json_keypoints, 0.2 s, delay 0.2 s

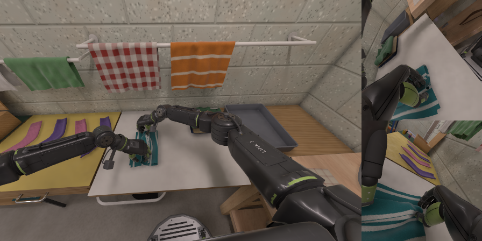R 588 136 32, 7 16 -98, 36 92 17, 16, tips 15 32 124, 21 63 125, 4 63 125, -12 63 121, -27 63 109. L 413 143 30, 3 11 -99, -13 99 11, 21, tips 15 -29 124, 21 -65 126, 4 -65 125, -13 -66 121, -29 -66 110. Base. Head -8 45. Camera 105 -9 587, 70 -10 -71, -14 -99 0
{"right": {"points": [579.7, 116.7, 149.8, 581.2, 119.5, 28.5, 594.2, 152.4, 34.8], "thumb": [15.2, 31.8, 124.3], "index": [20.9, 62.7, 125.4], "middle": [3.7, 63.0, 125.4], "ring": [-12.2, 62.9, 121.3], "little": [-27.4, 63.1, 109.5]}, "left": {"points": [409.9, 129.3, 148.8, 410.7, 162.7, 31.8, 415.8, 122.5, 27.4], "thumb": [14.8, -29.5, 124.2], "index": [21.1, -65.1, 125.7], "middle": [3.8, -65.3, 125.1], "ring": [-12.8, -65.6, 121.4], "little": [-28.6, -65.9, 109.6]}, "base": [0.0, 0.0, 0.000], "head": [-0.139, 0.785]}

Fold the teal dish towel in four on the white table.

{"right": {"points": [582.4, 130.9, 149.1, 582.8, 130.4, 27.2, 598.3, 169.7, 34.6], "thumb": [14.5, 27.9, 124.5], "index": [20.7, 65.7, 125.2], "middle": [3.8, 66.4, 125.2], "ring": [-12.2, 66.2, 121.3], "little": [-27.5, 67.5, 109.5]}, "left": {"points": [407.2, 146.1, 148.4, 407.7, 182.3, 31.6, 413.5, 136.3, 26.7], "thumb": [15.1, -25.8, 124.4], "index": [21.1, -67.1, 125.7], "middle": [3.8, -67.8, 125.1], "ring": [-12.8, -67.7, 121.4], "little": [-27.3, -70.3, 109.6]}, "head": [-0.142, 0.786]}
